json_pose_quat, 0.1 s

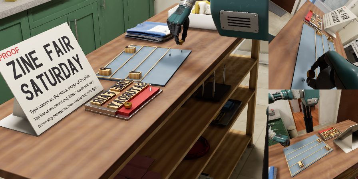R 425 -417 66, 0 0 -100, 24 97 0, 10, tips 16 30 124, 16 65 125, 6 45 62, -10 43 56, -22 42 50. Base. Camera -291 1236 664, 45 -79 -41, -88 -48 -5
{"arm": {"position": [0.425, -0.417, 0.066], "rotation": [0.001, -0.120, -0.993, -0.002], "gripper": 0.010, "thumb": [0.016, 0.030, 0.124], "index": [0.016, 0.065, 0.125], "middle": [0.006, 0.045, 0.062], "ring": [-0.010, 0.043, 0.056], "little": [-0.022, 0.042, 0.050]}, "base": [0.000, 0.000, 0.000]}

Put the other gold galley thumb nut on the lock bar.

{"arm": {"position": [0.428, -0.385, 0.075], "rotation": [0.001, -0.094, -0.996, -0.002], "gripper": 0.000, "thumb": [0.017, 0.046, 0.119], "index": [0.017, 0.050, 0.120], "ring": [-0.010, 0.044, 0.055], "little": [-0.021, 0.041, 0.051]}}
